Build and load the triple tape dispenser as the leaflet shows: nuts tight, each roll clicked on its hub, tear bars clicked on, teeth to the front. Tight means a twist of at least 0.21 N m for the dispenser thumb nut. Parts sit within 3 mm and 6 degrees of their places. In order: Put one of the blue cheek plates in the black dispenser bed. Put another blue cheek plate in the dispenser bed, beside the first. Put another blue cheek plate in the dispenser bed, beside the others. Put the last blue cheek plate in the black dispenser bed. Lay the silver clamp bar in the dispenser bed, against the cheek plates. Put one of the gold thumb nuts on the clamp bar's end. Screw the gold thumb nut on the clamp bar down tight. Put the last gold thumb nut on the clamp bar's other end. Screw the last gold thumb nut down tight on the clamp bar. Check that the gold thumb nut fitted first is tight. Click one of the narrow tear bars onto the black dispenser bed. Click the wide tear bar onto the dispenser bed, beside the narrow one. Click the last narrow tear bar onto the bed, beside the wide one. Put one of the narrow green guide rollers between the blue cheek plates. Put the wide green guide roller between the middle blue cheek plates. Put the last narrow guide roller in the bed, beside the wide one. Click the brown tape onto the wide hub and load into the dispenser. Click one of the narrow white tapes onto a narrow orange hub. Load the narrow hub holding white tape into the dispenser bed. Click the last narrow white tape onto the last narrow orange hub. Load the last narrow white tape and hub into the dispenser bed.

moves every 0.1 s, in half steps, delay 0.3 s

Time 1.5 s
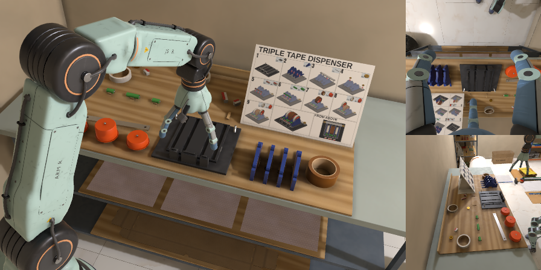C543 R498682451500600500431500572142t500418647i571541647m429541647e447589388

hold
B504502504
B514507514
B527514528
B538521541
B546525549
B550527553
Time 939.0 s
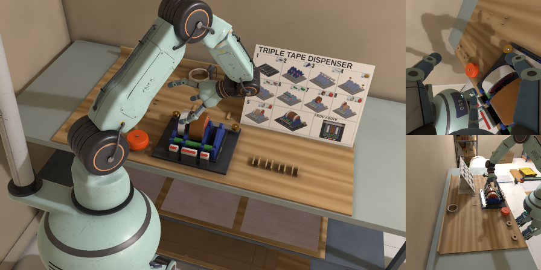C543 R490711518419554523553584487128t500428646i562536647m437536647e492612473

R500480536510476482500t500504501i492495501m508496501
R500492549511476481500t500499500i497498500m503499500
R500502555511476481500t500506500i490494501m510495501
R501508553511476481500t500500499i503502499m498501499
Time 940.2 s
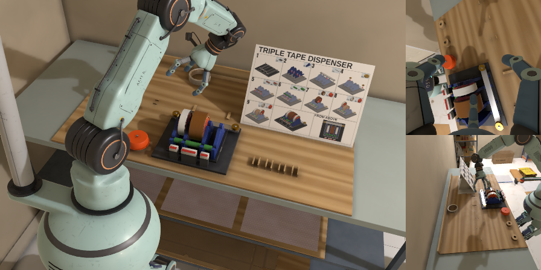C543 R490706544442581500575554538116t500434646i557533646m443533646e480611483

R498512550509476480500
R498512554512476479500
R501516558512476479500
R504520554511476481500
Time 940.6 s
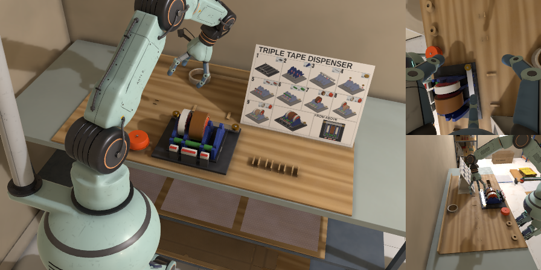C543 R490708554455589497573539555116t500434646i557533646m443533646e477614489

R504524554511476481500
R505526553511476481500
R508528551511478481500
R511534555511478481500
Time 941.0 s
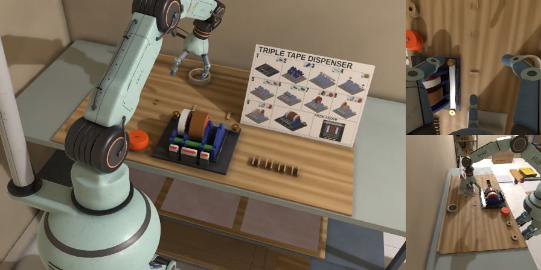C543 R491712566469595497566524571116t500434646i557533646m443533646e474619495

R515540560511476481500
R518544565511476481500
R520548570511476481500
R519552572513476481500
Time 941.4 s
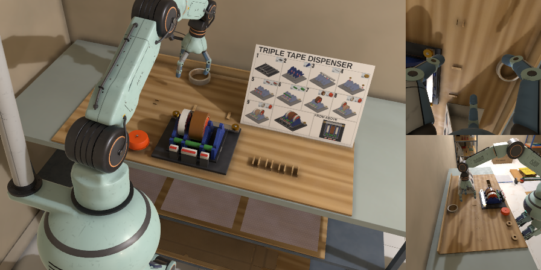C543 R493719578484599500555509583116t500434646i557533646m443533646e472627502

R520556570513478481500
R518556559510482484500
R514554545506488489500
R510546531504494493500
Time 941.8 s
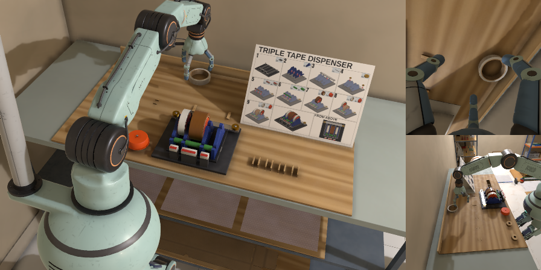C543 R498730594497600506539496592116t500434646i557533646m443533646e471642510

R506534519
R503516510
R501506503
hold
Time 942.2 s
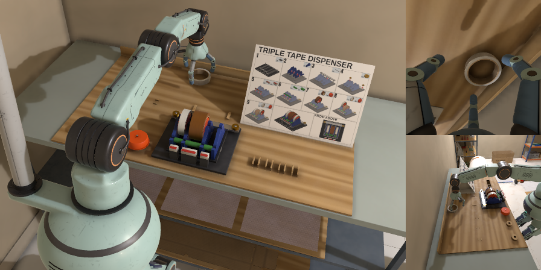C543 R501740603504600509531490595116t500434646i557533646m443533646e471660515

hold
hold
hold
hold
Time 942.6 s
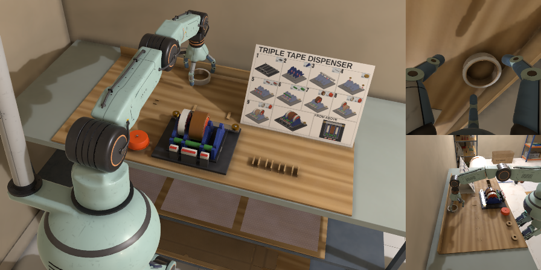C543 R501742603504599510531490595116t500434646i557533646m443533646e471664516

R501502503
R503506503
R505510504
R505510504
R503512503
R503510503502502501500
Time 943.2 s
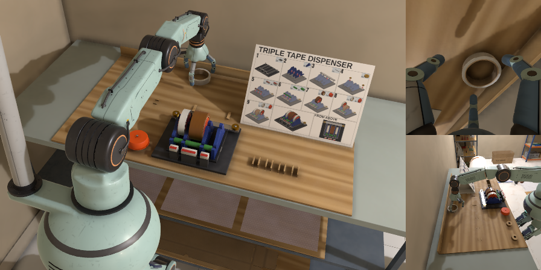C543 R501743604504599510531490595116t500434646i557533646m443533646e471665516

R502512501
R502510501500500500500
R500512500
R502512501
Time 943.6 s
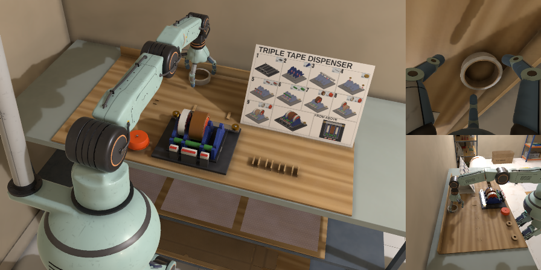C543 R502745604504599510531489594116t500434646i557533646m443533646e472670516

R503512499
R502512501
R501508503
R500508500
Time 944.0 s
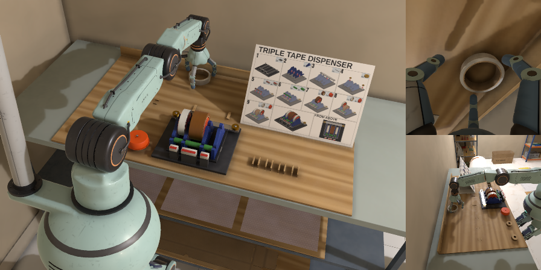C543 R503747605504599510531489594116t500434646i557533646m443533646e472673516

hold
hold
hold
hold
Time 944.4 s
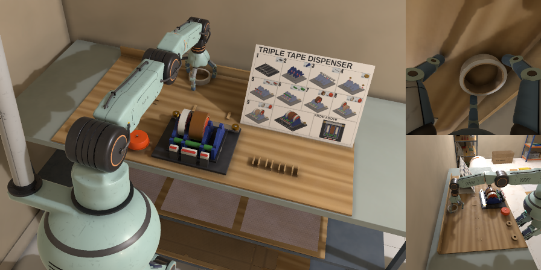C543 R503749605503599510531489594116t500434646i557533646m443533646e472676516

Rt500506500i495497500m505497500
hold
Ri495497500m505497500
Rt500502500i499500500m505497500
Rt500501500m505497500
Rt500502500m501499500
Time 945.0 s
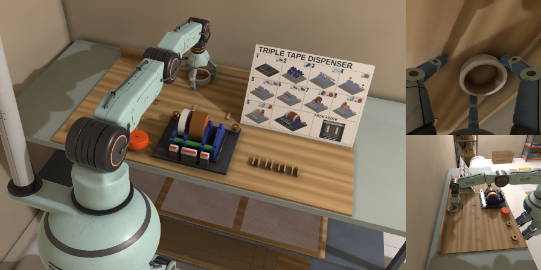C543 R503749605504599510531489594107t500439646i554530646m447531646e472676516

Rt500503500
Rt500504500
hold
Rt500503500
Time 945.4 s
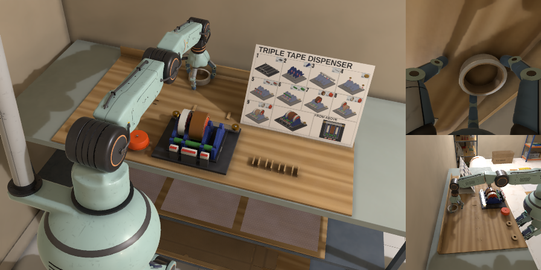C543 R503749604504599510531489594104t500441646i554531646m449529646e472676516

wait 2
Rt500501500
Ri492496501m507496501
Rt500511500i480489500m519489499
Rt500521498i468482496m532482495
Rt500525496i462480493m537480491
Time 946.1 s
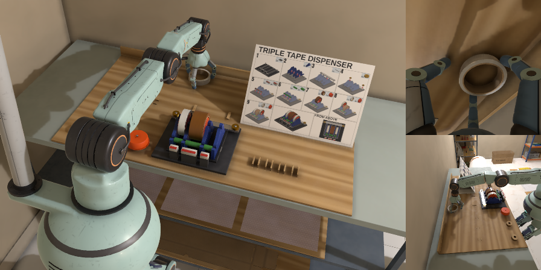C543 R503749604504599510531489594101t500445646i554531646m449529646e472676516

Rt500517496
Rt500510498
Rm537488492
hold
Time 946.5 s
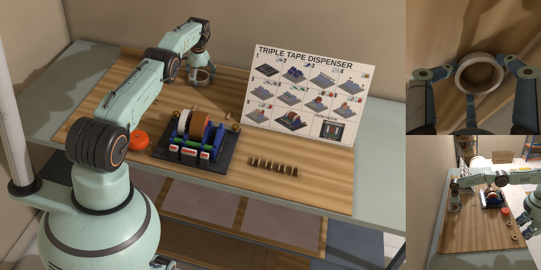C543 R503749605504599510531489594082t500462645i552522646m451519646e472676516

hold
hold
Ri462487493
hold
Rm537489492
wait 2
R500496500
R499494497
R499490497
R499488497
R498482495
R494476487500502500500
